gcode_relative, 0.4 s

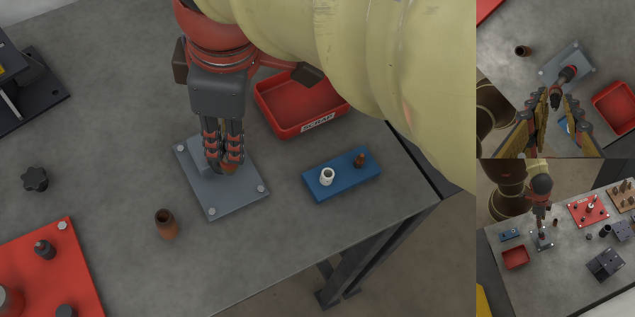R 657 184 172, 0 1 -100, 95 -30 0, 23. Camera 366 206 714, 43 -5 -90, -14 -99 -1

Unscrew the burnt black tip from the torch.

G91 G1 X-0.5 Y-0.2 Z-0.8 A-0.1 B0.1 C-46.2 S23.4
